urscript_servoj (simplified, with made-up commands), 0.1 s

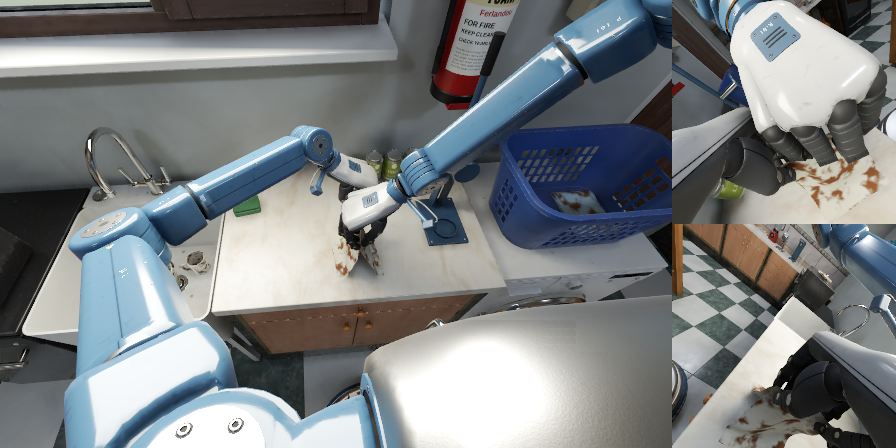R joints 107 10 -143 109 70 0 22, 547 78 1072, 1 1 -100, -1 100 1, 0, tips 21 54 177, 31 76 178, 5 74 178, -18 71 173, -39 73 155. L joints 57 39 -73 95 89 -59 -44, 669 71 1063, 0 1 -100, 0 100 1, 1, tips 22 -52 177, 32 -74 179, 5 -73 179, -18 -70 173, -39 -73 155. Torso joints 651. Camera 122 185 1791, 56 -5 -82, -9 -100 0
right: servoj([1.8725, 0.1752, -2.5027, 1.9099, 1.2195, -0.0041, 0.3800])
right: rq_move(255)
right: set_thumb([0.021, 0.054, 0.177])
right: set_index([0.031, 0.076, 0.178])
right: set_middle([0.005, 0.074, 0.178])
right: set_ring([-0.018, 0.071, 0.173])
right: set_little([-0.039, 0.073, 0.155])
left: servoj([0.9947, 0.6740, -1.2773, 1.6611, 1.5494, -1.0287, -0.7735])
left: rq_move(254)
left: set_thumb([0.022, -0.052, 0.177])
left: set_index([0.032, -0.074, 0.179])
left: set_middle([0.005, -0.073, 0.179])
left: set_ring([-0.018, -0.070, 0.173])
left: set_little([-0.039, -0.073, 0.155])
set_torso([0.651])

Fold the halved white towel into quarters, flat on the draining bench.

right: servoj([1.9701, 0.1547, -2.5457, 1.9527, 0.9443, 0.0495, 0.7174])
right: set_thumb([0.026, 0.095, 0.159])
right: set_index([0.028, 0.056, 0.169])
right: set_middle([0.006, 0.062, 0.172])
right: set_ring([-0.018, 0.070, 0.172])
left: servoj([1.0366, 0.6711, -1.2632, 1.6947, 1.5628, -1.0700, -0.7208])
left: rq_move(255)
left: set_thumb([0.026, -0.094, 0.158])
left: set_index([0.028, -0.052, 0.169])
left: set_middle([0.007, -0.059, 0.172])
left: set_little([-0.039, -0.074, 0.155])
